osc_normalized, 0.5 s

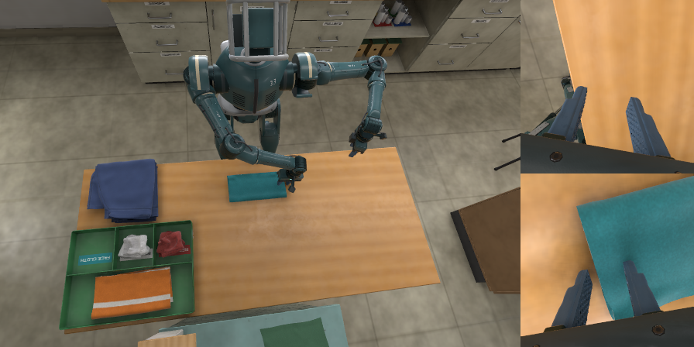R 385 136 22, 0 -17 -98, 0 -98 17, 36. L 307 447 175, 1 0 -100, 94 -34 1, 44. Base. Camera 854 -139 1323, -37 12 -92, 11 99 8

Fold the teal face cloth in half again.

[0.003, -0.001, -0.041, 0.000, 0.000, 0.000, 0.35, 0.000, 0.000, 0.000, 0.000, 0.000, 0.000, 0.20, 0.000, 0.000, 0.000]
